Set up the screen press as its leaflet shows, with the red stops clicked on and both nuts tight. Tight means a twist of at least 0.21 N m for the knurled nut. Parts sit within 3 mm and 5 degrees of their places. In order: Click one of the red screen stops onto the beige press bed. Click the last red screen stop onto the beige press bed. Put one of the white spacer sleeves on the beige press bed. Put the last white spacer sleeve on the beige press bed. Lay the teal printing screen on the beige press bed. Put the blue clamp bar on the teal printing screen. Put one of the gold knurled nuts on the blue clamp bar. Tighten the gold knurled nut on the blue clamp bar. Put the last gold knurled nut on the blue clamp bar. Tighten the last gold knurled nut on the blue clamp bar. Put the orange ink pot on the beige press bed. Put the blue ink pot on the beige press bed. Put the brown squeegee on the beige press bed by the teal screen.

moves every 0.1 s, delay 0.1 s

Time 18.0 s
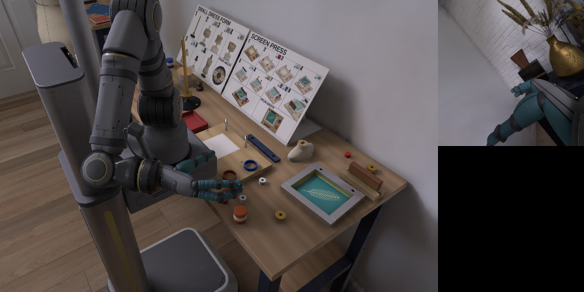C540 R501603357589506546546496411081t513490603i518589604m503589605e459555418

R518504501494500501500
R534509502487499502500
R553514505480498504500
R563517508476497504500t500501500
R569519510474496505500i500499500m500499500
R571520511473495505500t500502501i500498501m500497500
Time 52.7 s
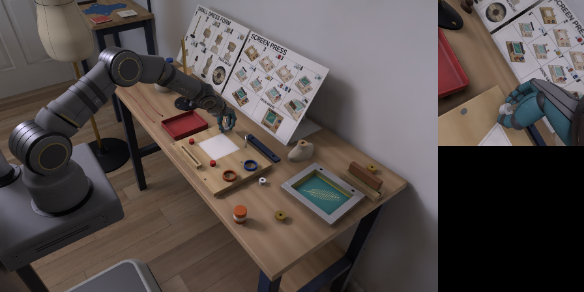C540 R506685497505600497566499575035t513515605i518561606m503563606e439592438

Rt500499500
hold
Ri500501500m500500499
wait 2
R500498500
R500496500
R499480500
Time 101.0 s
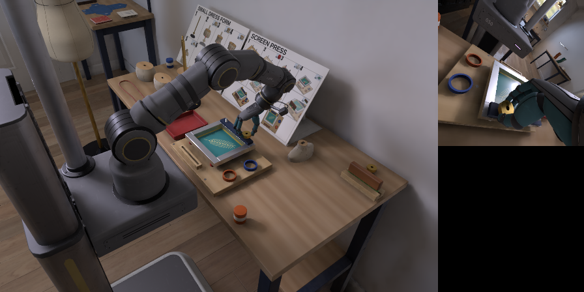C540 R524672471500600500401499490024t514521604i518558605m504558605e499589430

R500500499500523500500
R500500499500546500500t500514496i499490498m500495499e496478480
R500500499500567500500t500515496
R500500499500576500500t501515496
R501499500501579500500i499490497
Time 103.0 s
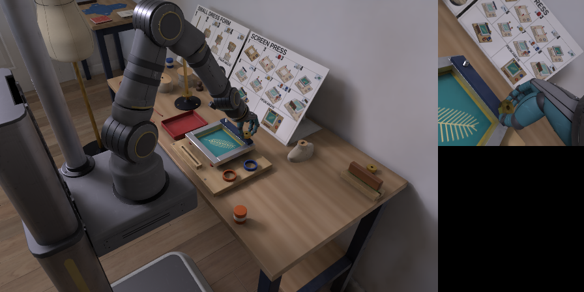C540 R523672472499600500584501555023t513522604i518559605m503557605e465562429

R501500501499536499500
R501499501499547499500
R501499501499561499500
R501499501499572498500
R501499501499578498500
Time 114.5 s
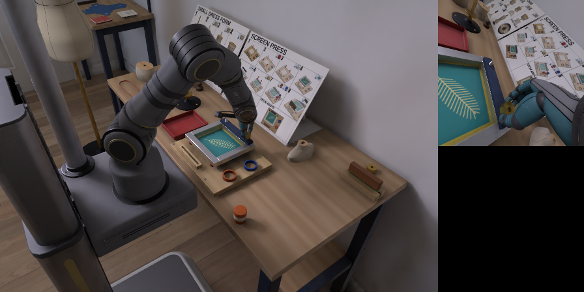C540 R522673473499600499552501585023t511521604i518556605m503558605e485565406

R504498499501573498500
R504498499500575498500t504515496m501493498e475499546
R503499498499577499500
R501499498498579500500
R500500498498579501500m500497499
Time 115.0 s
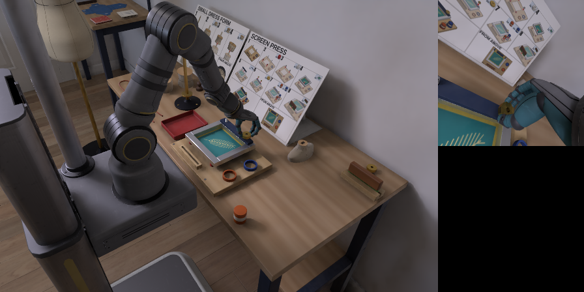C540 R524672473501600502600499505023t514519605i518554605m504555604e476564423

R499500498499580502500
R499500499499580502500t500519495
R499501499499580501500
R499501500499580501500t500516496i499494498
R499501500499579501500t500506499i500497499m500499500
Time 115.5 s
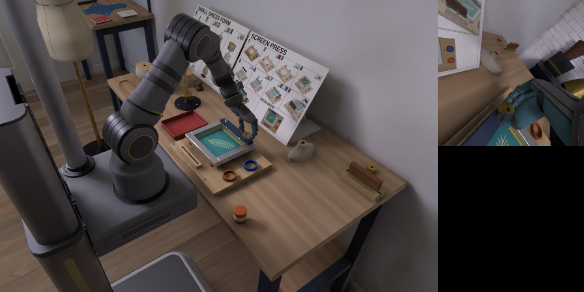C540 R524672472501600500546500411023t514520604i518555605m503556605e484576435

R499500500500576501500t500499500i500499500m500499500
R500500500500542501500t500498500i500501500m500501500
R500500500500497500500t500498500i500501500m500502500
R499500501500456500500t500498500i500502500m500502500
R499500501500433500500t500496500i500505500m500505500
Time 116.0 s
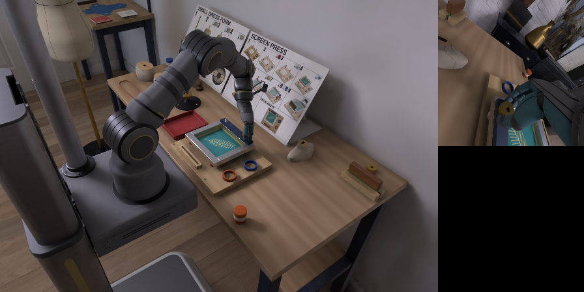C540 R524673472500600500515500401028t514517605i518557605m503558605e488583438

R499499501500424500500t500493500i499511500m500508500
R499498501500421500500t499494500i499509500m500508500
R498498501500420500500t499497500
R498498500500420500500i500501500
R498498499500420500500
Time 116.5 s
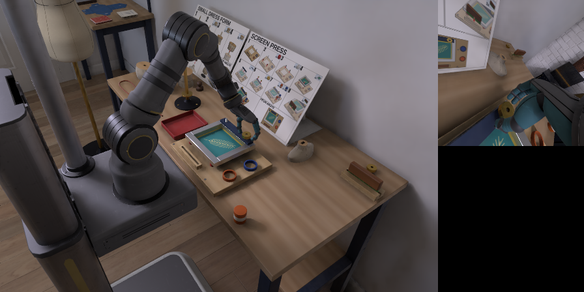C540 R524672473501600500595499469044t513511605i518567605m503567605e480569429

R499499499500420500500
R498499499500422500500
R497501497499425501500e504491464
R496502496499427501500
R496503495499428502500
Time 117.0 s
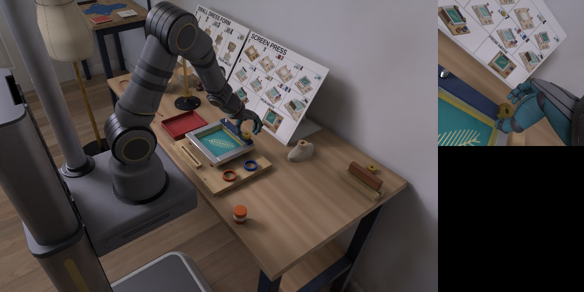C540 R523672473501600500583499555043t513511605i518567605m503567605e478562416

R498501496500428501500
R501498497500426500500
R505496497502424500500e549542446
R507496497502422500500e546548464
R507497498502421500500e543550484
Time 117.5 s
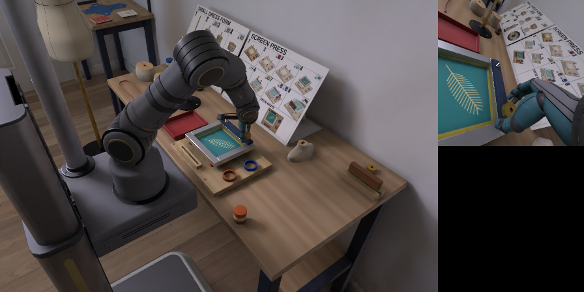C540 R521673472500600498501502600043t513511605i518567605m503567605e495573396

R506499498502421500500e539552504
R505500499501421501500t500505500i500495500m500496500
R504501499501421501500t500506500m500495500
R504500500500421501500i500495500
R504500500500421501500t500505500i500495500m500495500
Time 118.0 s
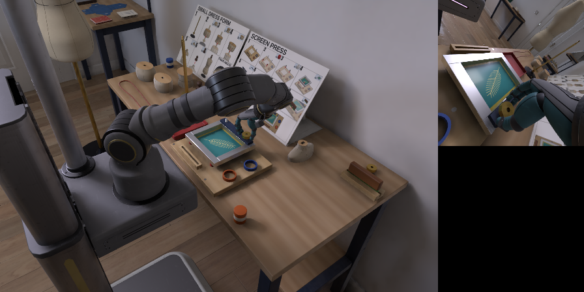C540 R523672471501600501410500543033t513516605i518562605m503563605e507591402

R503500501499429501500t500505500i500495500m500495500
R502500501499450501500i500495500m500495500
Rt500505500i500499500m500495500
R501500501t499500500m500498500
Rt500506499i500495499
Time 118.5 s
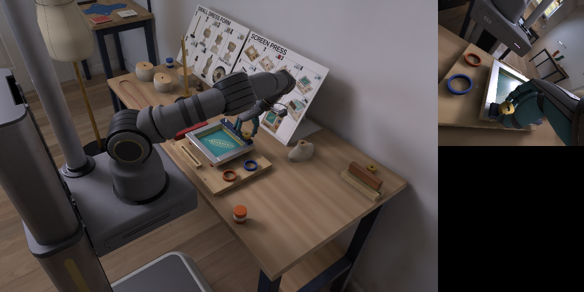C540 R524672471499600500400499491026t513520605i518559606m503558606e509599416

Rt500511497i500491498m501497499
Rt500512497
R500500500500509500500t500513497i499491498m500495499
R500500500500530500500i499490498m500495498
R500500500500552499500
R500500500500568500500t500514496i499490497
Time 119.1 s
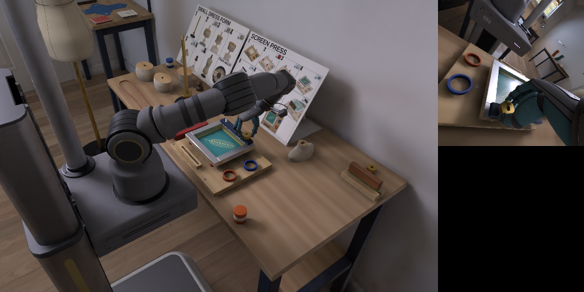C540 R523673471500600500400500503024t514521605i518557606m503558605e509597411

R500500500501576500500t500516496i499489497m500495499
R501500500501580500500t500517495m500494498
R501500500501581500500
R501500500501581500500
R501500500501581501500
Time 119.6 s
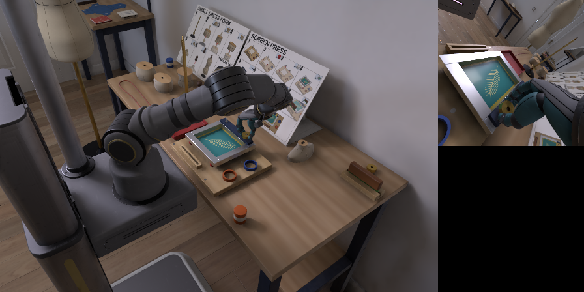C540 R523673471501600500455500589023t514521605i518556605m503557605e502582395

R501501500500581501500
R501501500500579500500
R501501500500576500500
R502501500500572499500e451466559
R503500500501571498500
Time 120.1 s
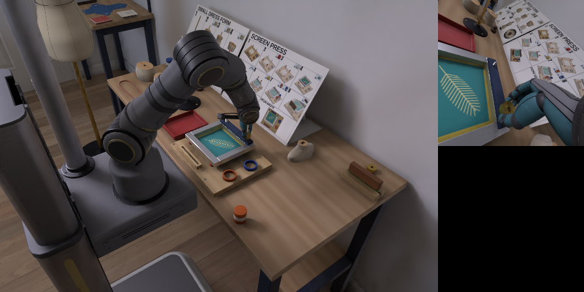C540 R522673473499600500552501586023t511521604i518555605m503557605e486566405

R503499499500571498500e461487556
R503499499500574498500t504517495
R503500498499576499500
R501500497499578500500
R500501498498579501500i499492497m501497499
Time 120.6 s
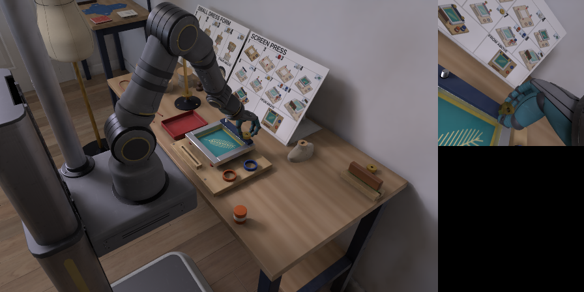C540 R524673473501600502598498517023t513519605i518554605m503555604e477564423

R499501498499580502500
R498501499499580502500
R498500499499580502500
R498500500499580501500t500517496i499493498
R499500499499580501500t500508499i500496499m500498500
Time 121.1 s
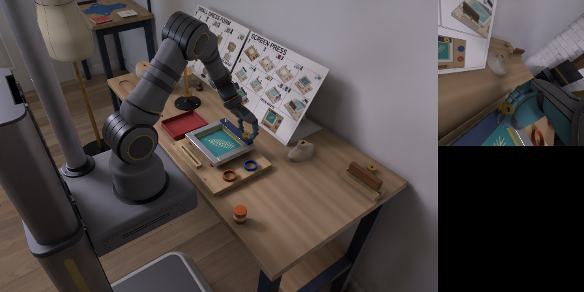C540 R524673472501600500565500424023t514520604i518555605m504556605e484576435

R499500499500578501500t500499500i500499500m500499500
R499500499500546501500t500498500i500500499m500500499
R500500500500501501500t501498500i500501500m500501500
R499499501500460500500t501498500i500502500m500502500
R499499501500435500500t501496500i500503500m500504500
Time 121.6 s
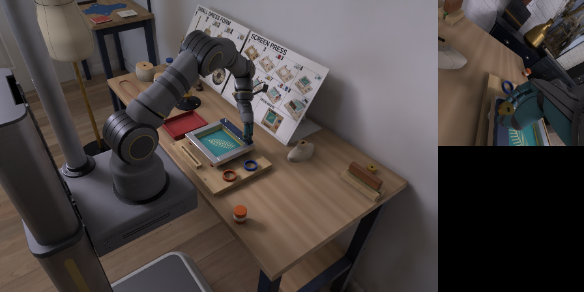C540 R524673472500600500514500401028t514517605i518558605m504558605e488583438

R499498501500425500500t499492500i499510500m500509500
R499499500499421500500t499494500
R499499500500420500500t499497500
R498500500500419500500i500502500
R498500500500419500500
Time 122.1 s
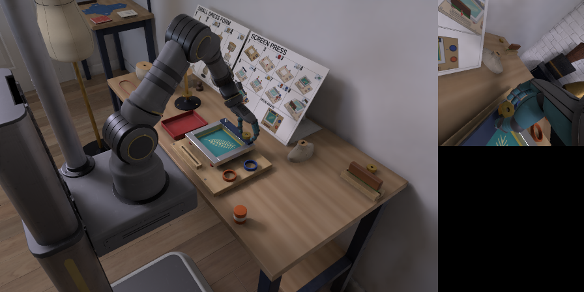C540 R524673472500600500585500448043t513511605i517567605m504567605e480569429

R497500499500420500500
R497499499500422500500
R496500497499425501500e502489463
R495501496499427501500e520499454
R496502495499427502500e538512441
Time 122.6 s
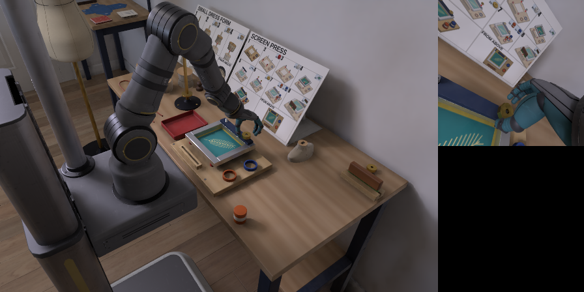C540 R523672473501600500589499546043t513511605i518567605m504567605e478563417

R499501496499426501500e549524433
R502499496500424501500e552536433
R506496496502422500500e550544443
R507496497503421500500e546549461
R507496498503421500500e543551482
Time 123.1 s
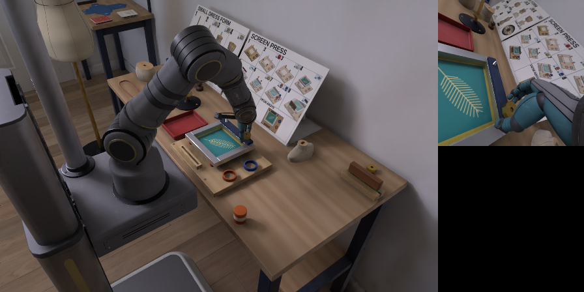C540 R521673472500600498511502599043t513511605i518567605m504567605e495574396

R506498498502421500500
R505499498501421500500t499505500i500496500m500496500
R504500499500421501500t499506500i500495500
R503500500500421501500i500495500m500495500
R503501500500421501500t500505500i500495500m500496500
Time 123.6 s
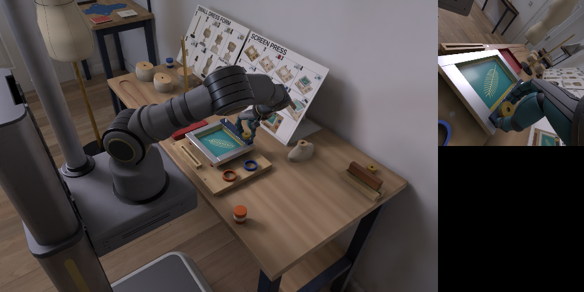C540 R523672471501600500414500552034t512516605i518563605m504563605e507591402

R502501501500429501500t500505500i500495500m500496500
R502500501499451501500t500505500i500495500m500496500
R501500501499473501500t500505499i500495500m500496500
Rt500500499i501500500m500496500
Rt500504499i500498499m500499500
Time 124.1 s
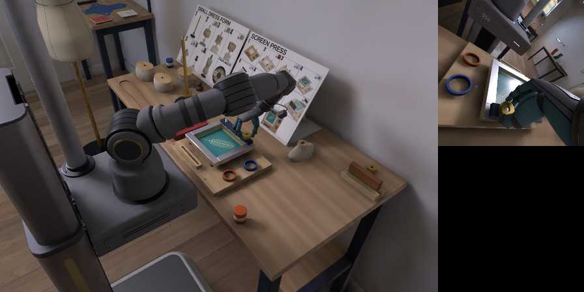C540 R524673471499600500400499491026t513520605i518558606m503558605e509599415

Rt500510498i500494498m500499499
Rt500514497i499492498m500498499
R500500501500509500500m500497499
R500499500500530499500
R500499500500552499500t500513497i500492498m500496499
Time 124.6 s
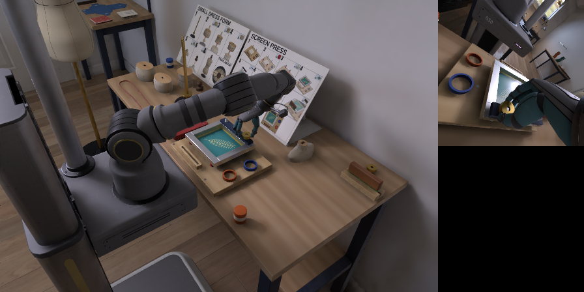C540 R524673471500600500400500497024t514522604i518557605m503558605e509599414

R500499500500568500500t500515496i499491498
R500499500501576500500i499490497m500495498
R500499500501579501500t500516495
R500499500501581501500
R500499500501581501500
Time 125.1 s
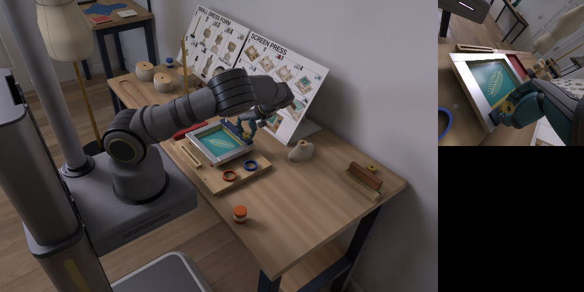C540 R523673471500600500438500578023t514522604i518557605m503558605e504586397

R501500500501581500500
R501500500500580500500
R501501500500579500500
R502501500500575500500
R502500500500572499500e450466560
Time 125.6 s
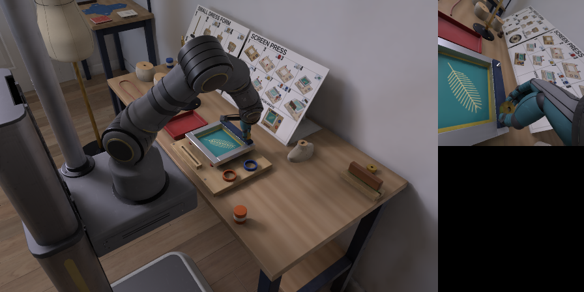C540 R522673472499600500543501590023t512522604i518556605m503559604e490568401

R503499499500570498500
R503498499500570498500e458486555
R504498499500572498500
R503498498499575499500
R502499498499577500500
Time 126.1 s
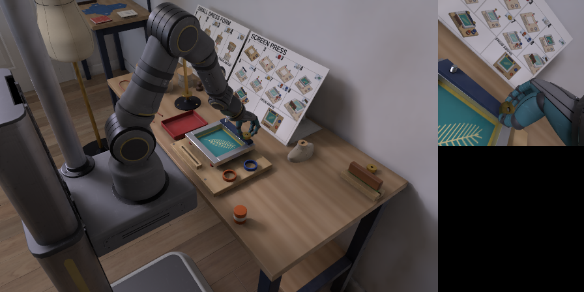C540 R523673473501600501598499519023t513520604i518555605m503557604e476563420

R501499497498579501500
R500500498499580501500
R500500498499580501500
R499500498499580501500
R499500498499580501500i500493498m501498499
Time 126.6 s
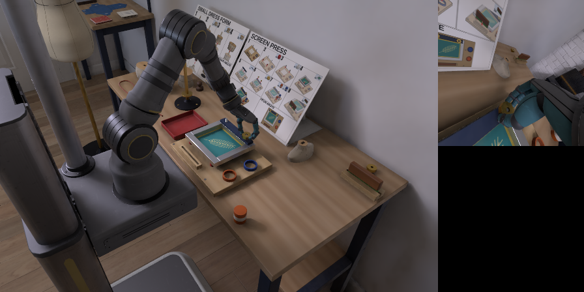C540 R524673472501600501574500433023t513520604i518555605m503557604e482573433

R499501499499580501500t500508498i500497499m500499499
R499500499500579501500t500499500i499500500m499500500
R499500499500551501500i499501500m500501500
R500501500500506501500t500498500i499501500m500502500
R500501501500464501500t500498500i500502500m500502500
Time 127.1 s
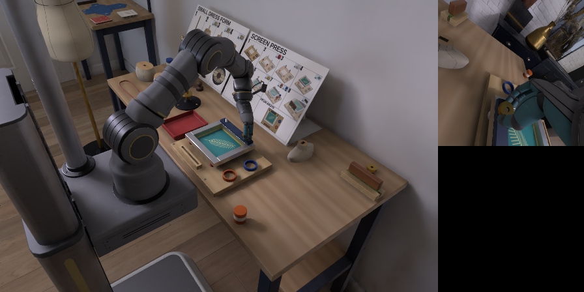C540 R524673472500600500505500400028t514518605i518558605m503559604e489584439

R499501501500437500500t500497500i500503500m500503500
R499499501500426500500t499492500i500509500m500507501
R500499500500422500500t499494500m500507501
R499499500500421500500
R499499500500420500500t500499500
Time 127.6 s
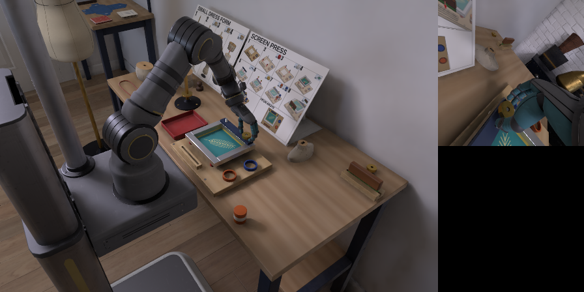C540 R524673472500600500584500446043t513511605i518567605m503566605e482572432

R498499500500420500500
R498499500500420500500
R497500499500422500500
R497501498500426501500e501488465
R496502497499428501500
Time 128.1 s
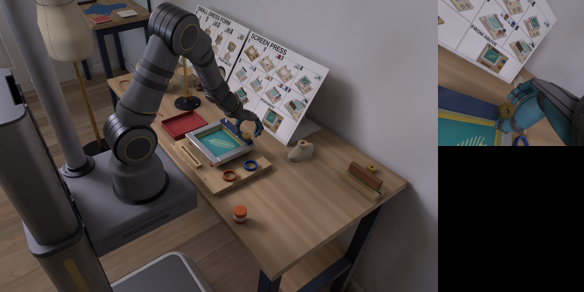C540 R524673473502600501594498534043t513511605i518567605m503566605e476563420

R496502497499428502500
R498501497499426501500
R501499497500424501500e552534431
R505496497501423500500
R507495497502422500500
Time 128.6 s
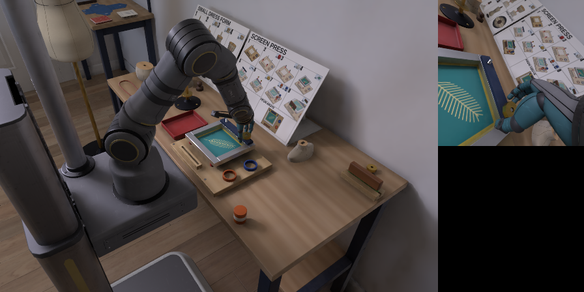C540 R521674472499600498526502597043t513511605i518567605m503566605e491570400

R507496498503422500500
R507497498502422500500
R506498498502422501500t500505500i500497500m500496500
R504499499501422501500t500506500i500495500m500495500
R504500499500422501500
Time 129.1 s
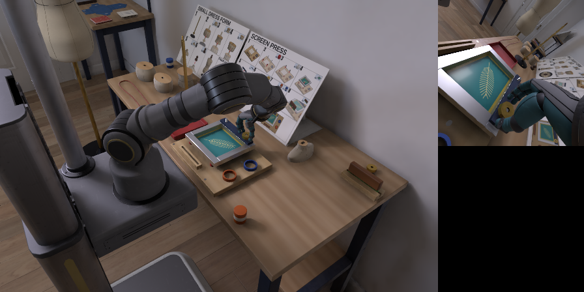C540 R523673471501600500431500572038t513514605i518565605m503564605e505588397

R503501500500421501500t500505500i500496500m500495500
R503501500500428501500t500505500i500496500m500495500
R502500500499449501500i500496500m500495500
R501500500499471501500t500505500i500496501m501500500
Rt500501500i500501501m501499500
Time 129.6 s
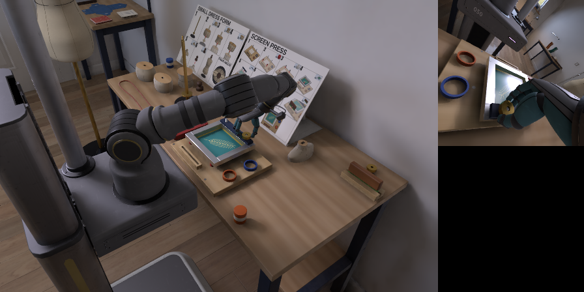C540 R524673471499600500400499496027t513520605i518559606m503559605e509599414

R501500501500496500500t500506498i500497499m500497499
Rt500512497i500494498m500495499
Rt501516495i500491497m500494498
Rm500494498
R500499500500507500500t501520494i499488497m500491497
R500499500500525500500t501524491i499485495m500489496
